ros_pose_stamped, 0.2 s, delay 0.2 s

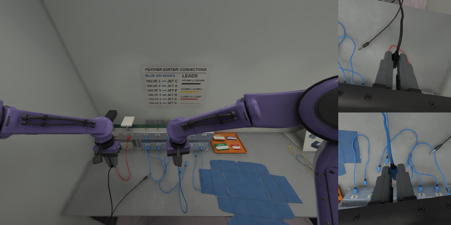R 419 -36 280, -3 0 -100, -14 99 0, 13. L 406 265 270, -17 0 -99, 2 100 0, 12. Base. Head 0 38. Camera 136 1 788, 79 0 -62, 0 -100 0
right_pose: {position: {x: 0.4193, y: -0.0356, z: 0.2804}, orientation: {x: 0.068, y: -0.998, z: 0.000, w: 0.014}}
right_gripper: {position: 0.0128}
left_pose: {position: {x: 0.4062, y: 0.2650, z: 0.2702}, orientation: {x: -0.009, y: -0.996, z: 0.001, w: 0.085}}
left_gripper: {position: 0.0124}
base: {forward: 0.0000, left: 0.0000, turn_left: 0.000}
head: {pan: 0.000, tilt: 0.665}

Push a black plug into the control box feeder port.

right_pose: {position: {x: 0.4151, y: -0.0278, z: 0.2610}, orientation: {x: 0.069, y: -0.998, z: 0.000, w: 0.001}}
right_gripper: {position: 0.0001}
left_pose: {position: {x: 0.4039, y: 0.2748, z: 0.2491}, orientation: {x: -0.004, y: -0.998, z: 0.001, w: 0.069}}
left_gripper: {position: 0.0000}
base: {forward: 0.0001, left: 0.0000, turn_left: 0.000}
head: {pan: -0.001, tilt: 0.664}
